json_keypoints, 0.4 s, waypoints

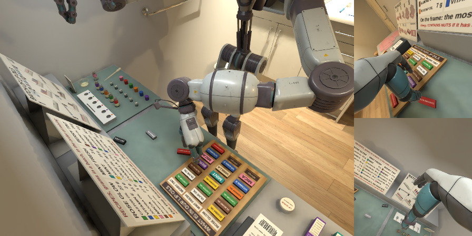R 696 -121 547, 0 0 -100, 100 0 0, 119, tips 21 -13 152, 30 130 154, 6 130 155. L 638 246 87, 0 0 -100, -35 -94 0, 44, tips 22 -14 153, 22 -102 154, 9 -54 93. Camera 1001 579 782, -47 -52 -71, -71 70 -4
{"right": {"points": [696.5, -120.9, 667.3, 626.9, -120.7, 547.3, 765.9, -120.8, 547.2], "thumb": [21.3, -13.5, 151.9], "index": [30.0, 129.6, 153.6], "middle": [5.7, 130.3, 154.5]}, "left": {"points": [638.1, 245.5, 206.5, 627.0, 215.8, 86.4, 649.7, 275.9, 86.7], "thumb": [21.9, -13.6, 152.9], "index": [21.6, -102.4, 154.5], "middle": [8.8, -54.2, 92.6]}}

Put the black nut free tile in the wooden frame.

{"right": {"points": [696.6, -121.0, 666.7, 627.0, -120.9, 546.8, 766.0, -121.0, 546.6]}, "left": {"points": [679.9, 149.3, 206.7, 651.5, 134.2, 86.7, 709.7, 162.7, 86.8], "thumb": [22.0, -13.2, 152.9], "index": [21.6, -102.6, 154.5], "middle": [8.8, -54.2, 92.8]}}
